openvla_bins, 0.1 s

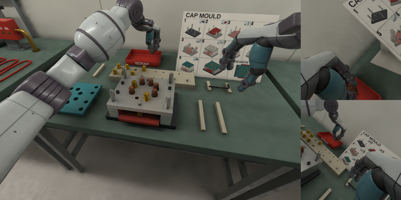R 244 -74 390, -1 63 78, -9 -77 63, 70, tips 22 13 153, 33 103 155, 9 103 154. L 14 -289 757, 7 64 77, -55 67 -50, 7, tips 21 -43 153, 34 -71 155, 9 -70 154. Base. Camera 412, 0 -72 -70

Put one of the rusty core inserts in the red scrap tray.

128 128 128 128 128 128 151 128 128 128 128 128 128 128 128 128 128 133 131 128 128 128 0 128 128 128 128 128 128 128 128 128 128 128 128
